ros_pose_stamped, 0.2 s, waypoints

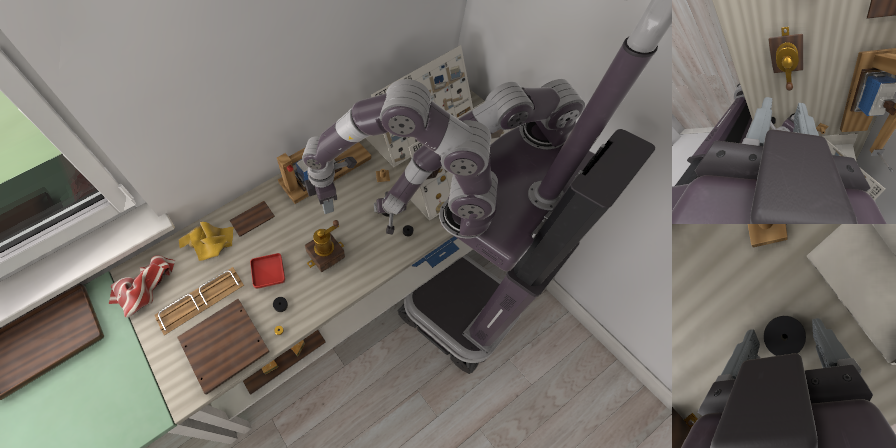R 363 125 22, 35 -31 -88, -66 -75 0, 78. L 391 381 317, 0 0 -100, 88 -47 0, 34. Base. Camera -148 788 1345, 39 -32 -86, -72 -69 -7
right_pose: {position: {x: 0.3633, y: 0.1246, z: 0.0216}, orientation: {x: 0.908, y: -0.343, z: 0.227, w: 0.086}}
right_gripper: {position: 0.0780}
left_pose: {position: {x: 0.3908, y: 0.3810, z: 0.3170}, orientation: {x: -0.858, y: -0.513, z: 0.001, w: 0.002}}
left_gripper: {position: 0.0342}
base: {forward: 0.0000, left: 0.0000, turn_left: 0.000}

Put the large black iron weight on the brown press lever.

right_pose: {position: {x: 0.3630, y: 0.1246, z: 0.0207}, orientation: {x: 0.908, y: -0.343, z: 0.227, w: 0.086}}
right_gripper: {position: 0.0450}
left_pose: {position: {x: 0.3909, y: 0.3812, z: 0.3169}, orientation: {x: -0.858, y: -0.513, z: 0.001, w: 0.002}}
